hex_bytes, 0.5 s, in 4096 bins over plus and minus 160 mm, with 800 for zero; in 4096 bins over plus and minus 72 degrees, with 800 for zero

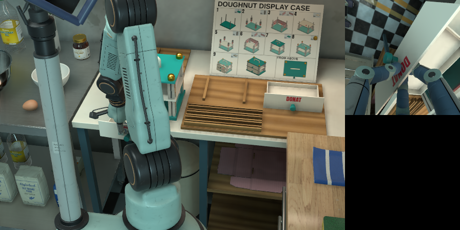R -183 1011 1234, 7 96 27, 24 -28 93, 0, tips 0 -10 144, 4 3 146, -5 3 146. Base. Camera 1088, -2 61 79, 100 3 0

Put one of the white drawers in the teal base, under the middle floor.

8038888357F8803801B35800800800800800800800800800800800800
